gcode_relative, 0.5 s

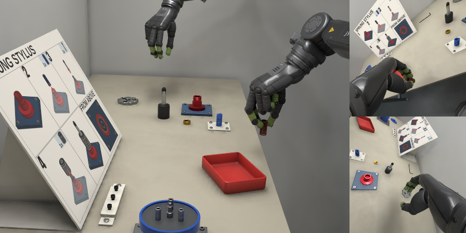R 598 -320 152, 0 0 -100, 64 77 0, 36, tips 15 21 124, 24 72 126, 7 72 125, -10 40 66, -22 39 60. L 413 142 91, 0 0 -100, -100 0 0, 8, tips 15 -34 124, 24 -56 125, 6 -58 125, -10 -43 56, -22 -41 51. Base. Camera 730 1066 427, -12 -94 -33, -99 11 3

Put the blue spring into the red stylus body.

T1 G91 G1 X-19.9 Y40.7 Z-2.2 A0.0 B0.1 C1.5 S31.7
T1 M100 (thumb) 0.0 1.7 0.0
T1 M100 (index) 0.0 -0.9 0.0
T1 M100 (middle) 0.0 -2.1 0.0
T1 M100 (ring) 0.1 -0.7 1.2
T1 M100 (little) 0.8 0.1 0.0
T2 G91 G1 X0.0 Y0.0 Z0.0 A0.0 B0.0 C0.0 S0.0
